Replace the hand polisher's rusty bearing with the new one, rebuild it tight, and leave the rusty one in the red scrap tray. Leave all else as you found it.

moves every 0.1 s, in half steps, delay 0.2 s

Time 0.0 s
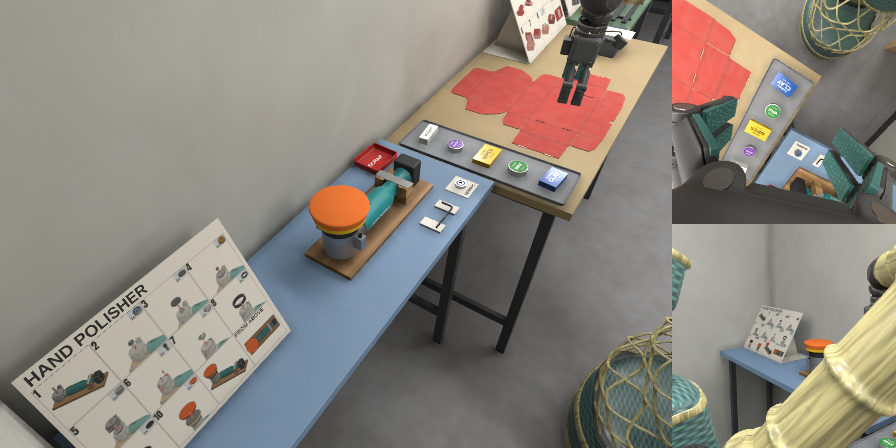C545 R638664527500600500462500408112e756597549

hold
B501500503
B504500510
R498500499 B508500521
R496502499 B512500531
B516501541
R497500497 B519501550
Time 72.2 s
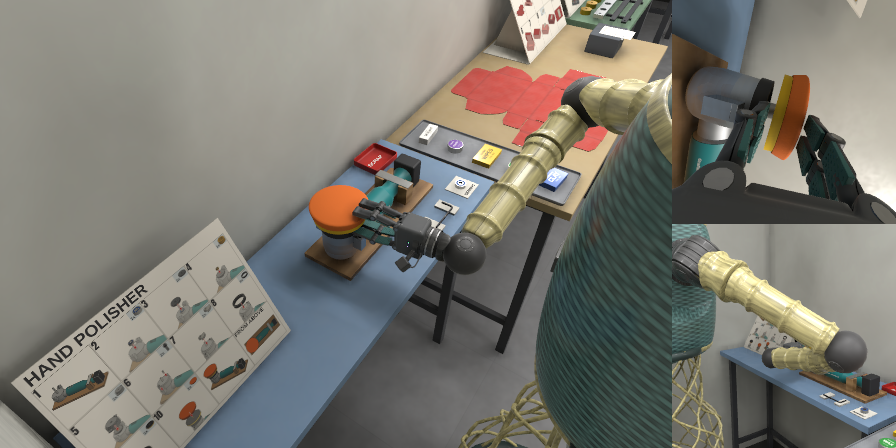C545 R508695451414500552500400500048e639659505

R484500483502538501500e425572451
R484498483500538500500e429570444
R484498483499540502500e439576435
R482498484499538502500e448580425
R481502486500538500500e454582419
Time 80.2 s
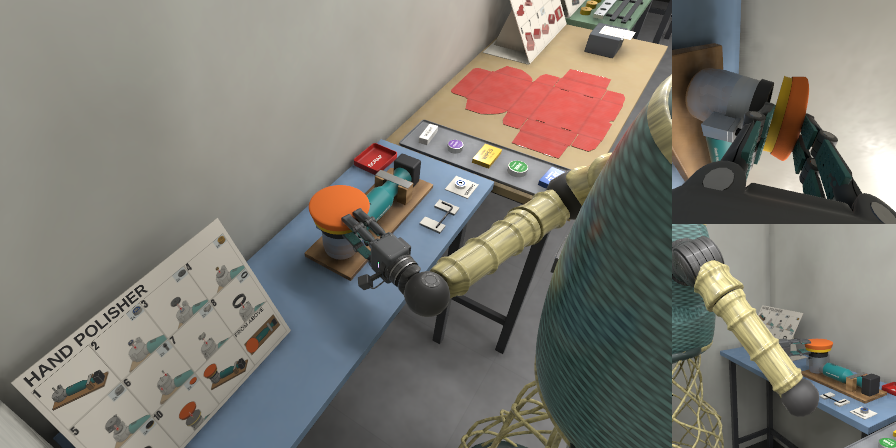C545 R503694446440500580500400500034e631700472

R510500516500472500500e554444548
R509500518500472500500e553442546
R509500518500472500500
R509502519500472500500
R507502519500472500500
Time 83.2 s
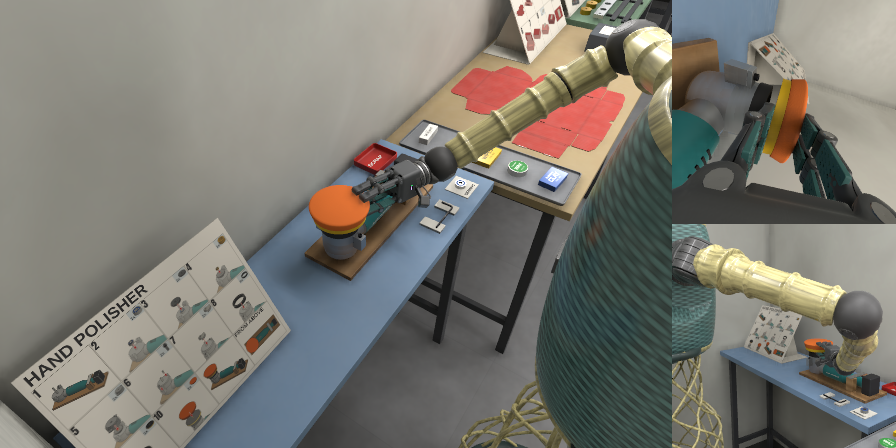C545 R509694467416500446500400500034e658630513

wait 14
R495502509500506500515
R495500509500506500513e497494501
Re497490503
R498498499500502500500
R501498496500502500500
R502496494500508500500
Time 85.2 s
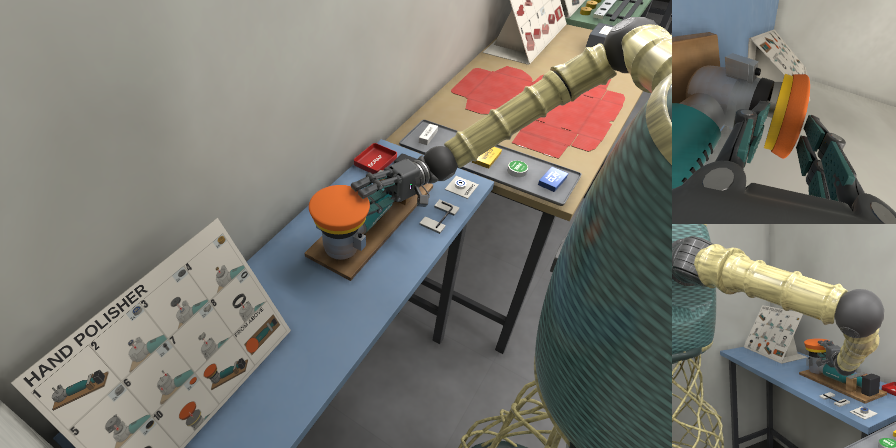C545 R508695468415500448500400500048e657629513

R503500490500516500500e521508492
R506500487500528500500e529516488
R508500482500534500500e536524484
R509500478500536500500e535532482
R507498479500536500500
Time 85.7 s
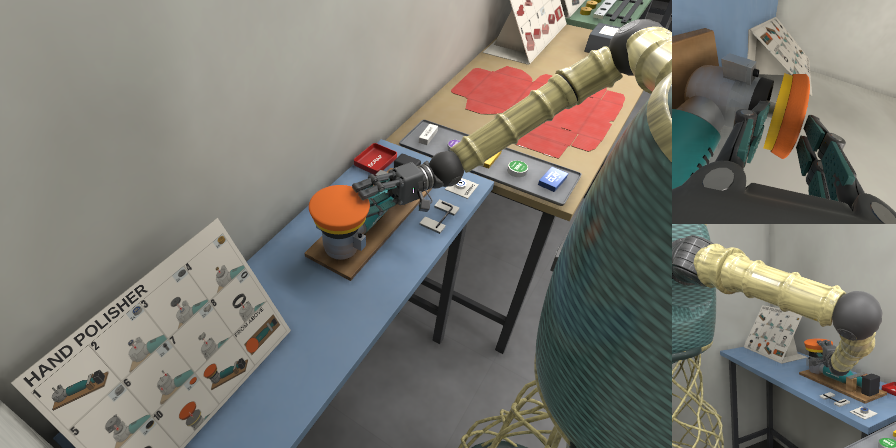C545 R509694466409500458500400500048e661631512

R504500480500536500500
R504500480500536500500
R502500480500536500500
R500500479500538500500e488546486
R498502479500538500500e477552487
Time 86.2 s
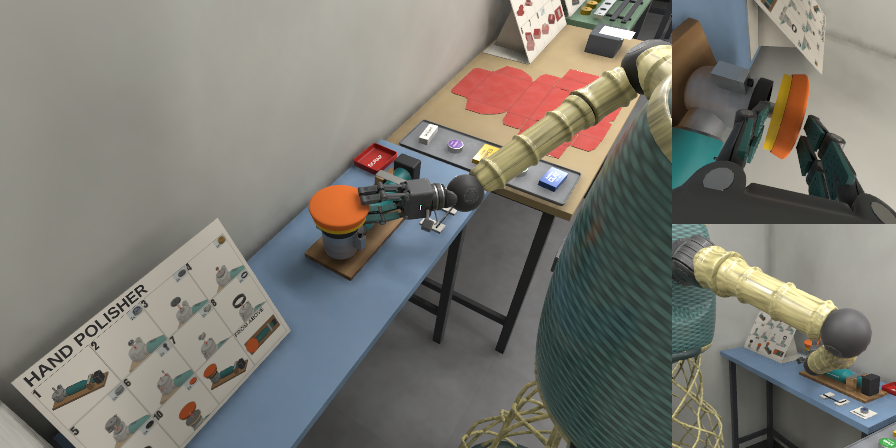C545 R510694461401500489500400500048e668640507

R497502476500538500500e467558485
R495500477502540501500
R493500477502540501500
R492500479500538500500
R490498480499538502500
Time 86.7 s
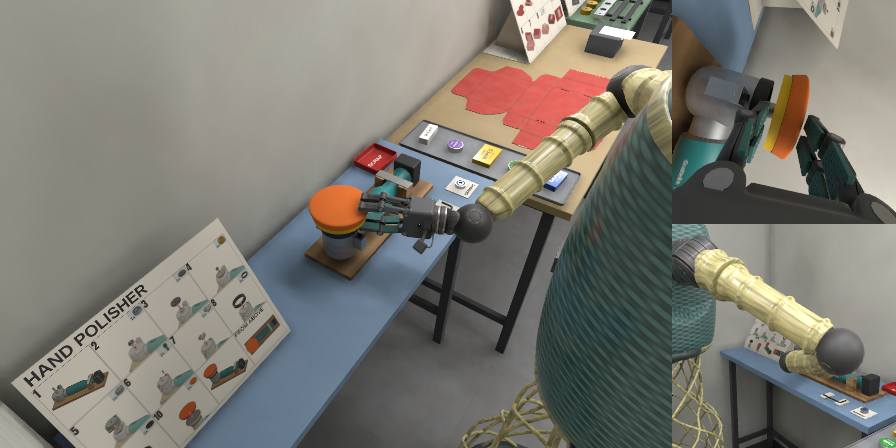C545 R510694456403500523500400500048e661654503

R489500482499540502500e439582462
R489498482500540500500e436584457
R487498481500540500500e431580453
R484496483501540503500e426578448
R484498483501540503500e424576443
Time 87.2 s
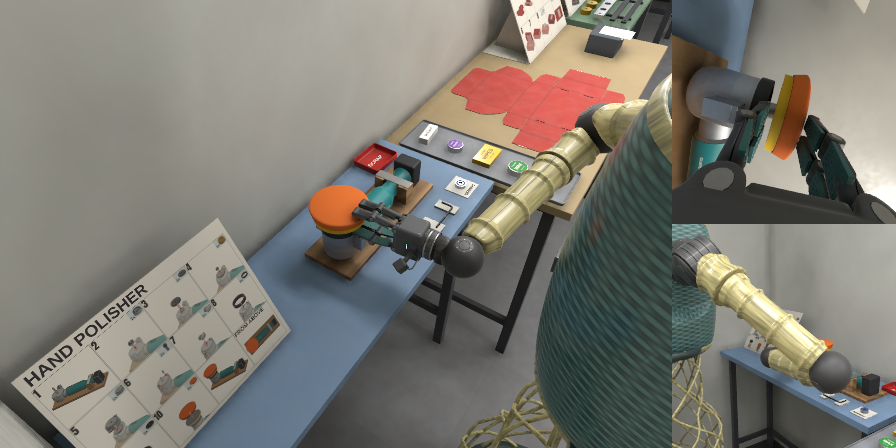C545 R508695450416501555499400500048e646673495

R484498483500540500500e424570443
R484498484500540500500e422564440
R481498486499540502500e430568428
R481500486501538503500e441574413
R481500488501538503500e449574402
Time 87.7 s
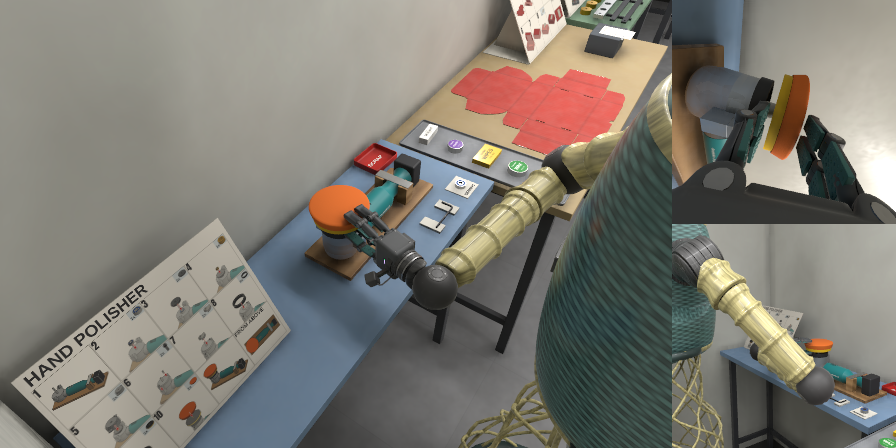C545 R504694446440501580499400500048e627691481

R482500490500534500500e454560412
R486498491500526500500e463542432
R493498496501516503500e479524460
hold
R500500500500502500500
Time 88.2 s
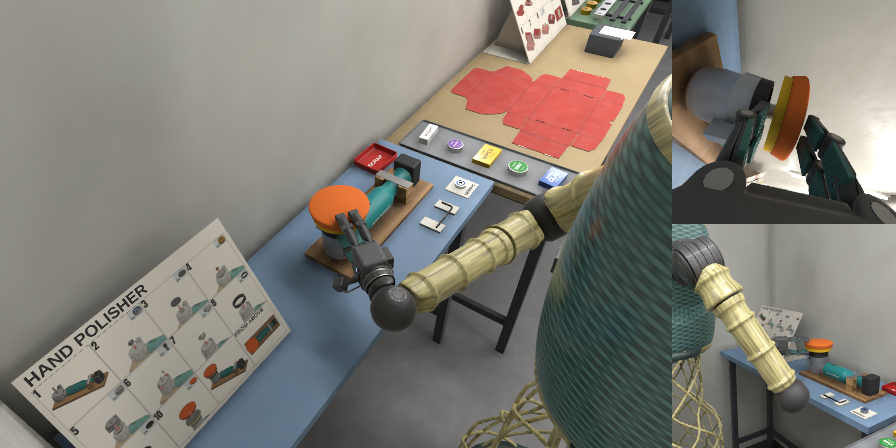C545 R499694444467501595499400500048e615708460

hold
R498498499500500500460
R500498500500500500460
R500500500500500500460
R500500500500500500465
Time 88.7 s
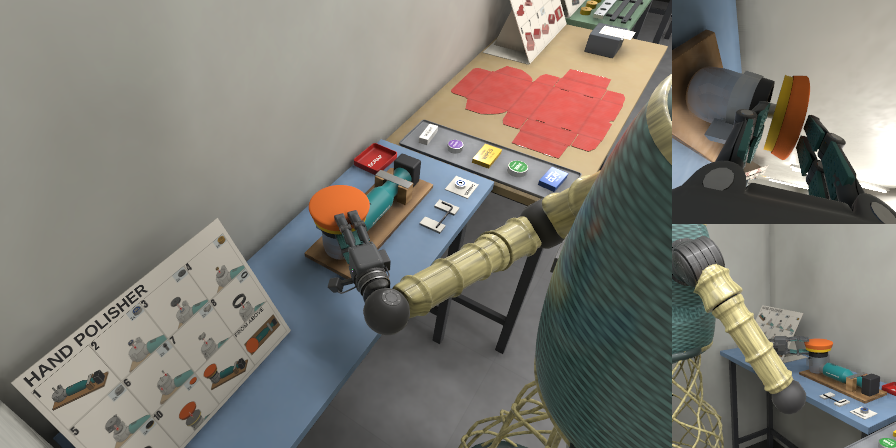C545 R499694444470500596500400500048e613709458

hold
hold
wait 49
R504500501500494500500e517502499
R505500504500488500500e535504501
R509500505500482500500e553502504
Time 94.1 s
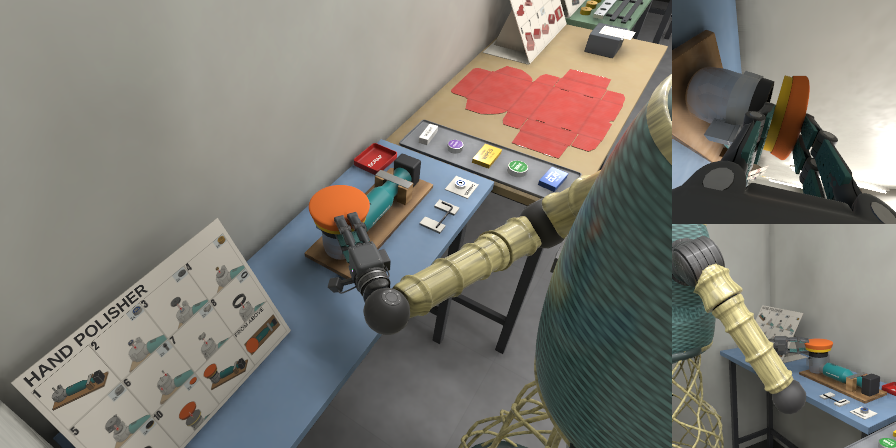C545 R499694444470500595500400500034e613709458

R512500508500478500500e557494518
R512500508500476500500e554482534
R512500508500478500500e550474541
R512500510500478500500e548468542
R512498510500476500500e546464548
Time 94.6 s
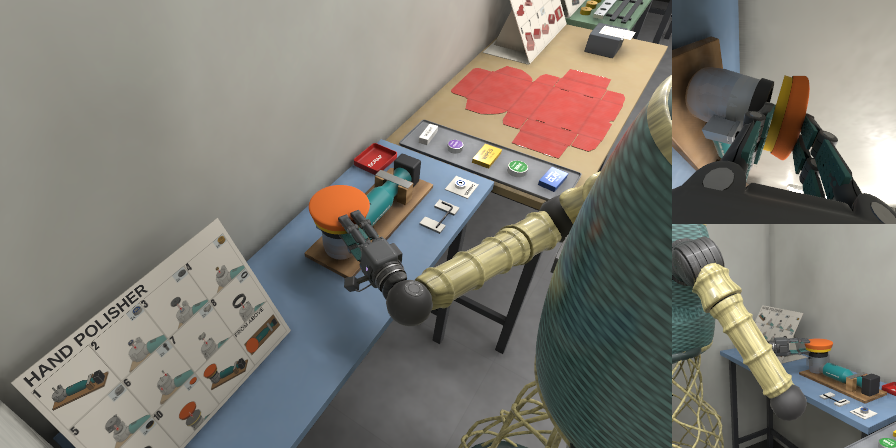C545 R502694445453500588500400500034e627707462

R512498510500476500500e538454558
R509498511500478500500e535450557
R509496511500478500500e539450548
R508496513500478500500e543452543
R508496513500478500500e544452541
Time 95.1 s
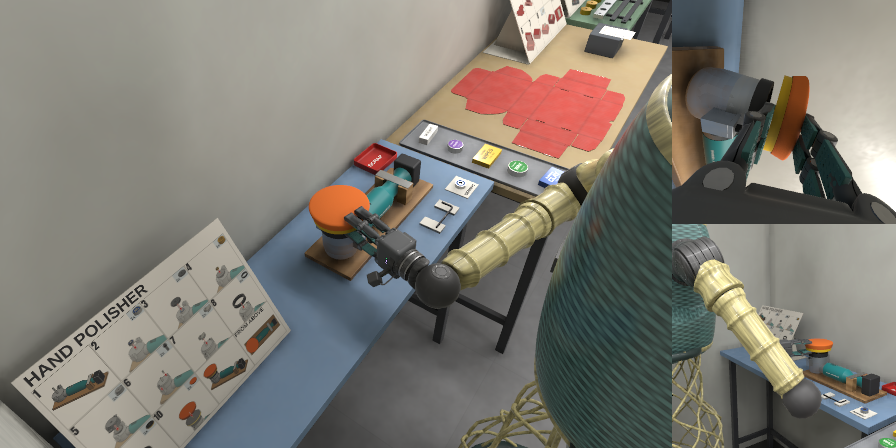C545 R505694447434500575500400500034e639696476

R508496513500478500500e542452538
R508498513500478500500
R508498513500478500500
R508498515500478500500
R508498515500478500500
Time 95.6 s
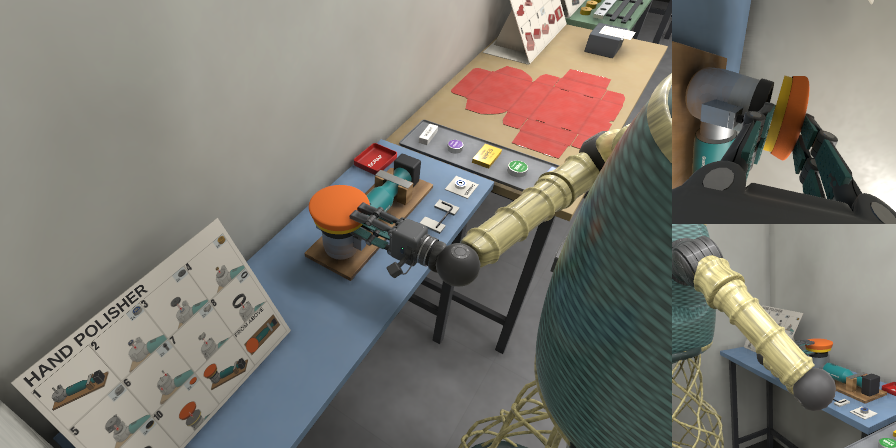C545 R507694450418500557500400500034e652682487

R506498514500478500500
R505496516500480500500
R503496516500480500500e533458516
R503496516500480500500
R503494518500480500500
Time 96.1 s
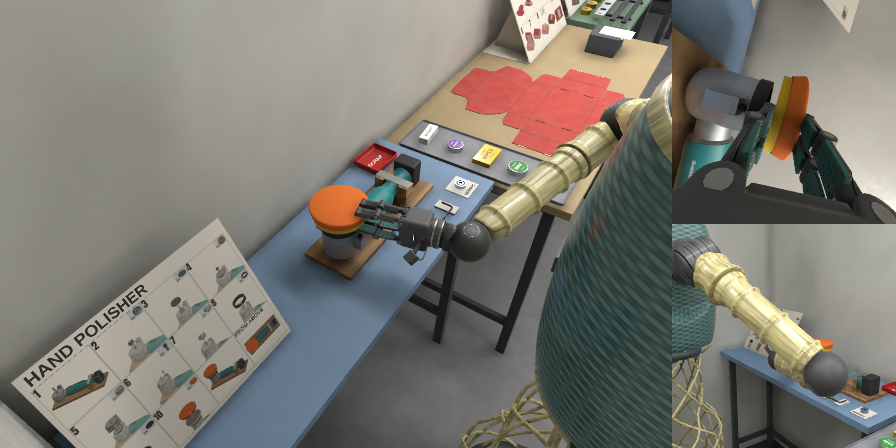C545 R509694453407500537500400500034e662666496

R503494518500480500500
R503494518500480500500
R503494516499480502500
R503494516499480502500
R502494515499480502500
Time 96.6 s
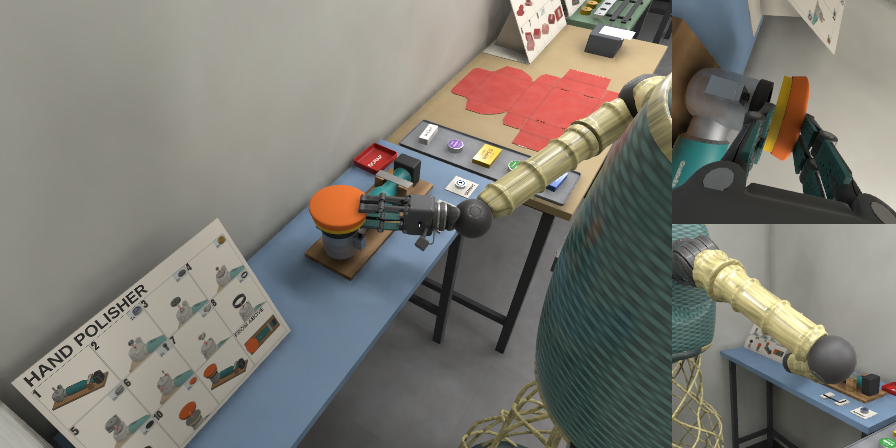C545 R510694456401500514500400500034e669654500

R500494515500480500500
R500492515500480500500
R497492516500480500500e504480508
R497492516500480500500
R497492518500480500500
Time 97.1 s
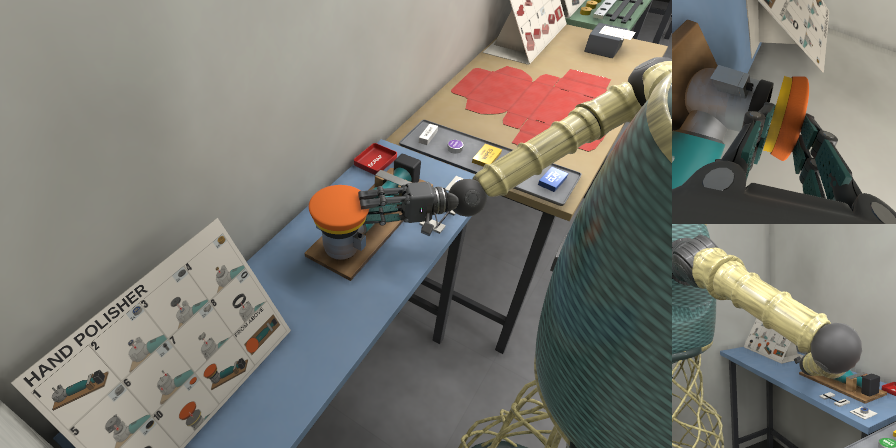C545 R510694461401500488500400500034e672647503

R497492518499480502500
R495492517499480502500
R494492519499482502500
R492492518499482502500
R492492518499482502500
